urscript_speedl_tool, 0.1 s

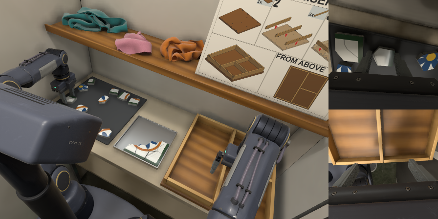R 274 544 278, 0 100 0, 91 0 -41, 110. L -398 691 729, 0 100 0, 32 0 95, 47. Base. Camera 717, 8 70 71, 99 -12 0

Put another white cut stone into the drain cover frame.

speedl(in_tool([0.000, 0.000, 0.000, 0.00, 0.00, 0.00]), a=5) # right
rq_move(0) # right
speedl(in_tool([0.001, 0.009, -0.010, 0.00, 0.00, 0.00]), a=5) # left
rq_move(154) # left
set_base([0.000, 0.000, 0.00])
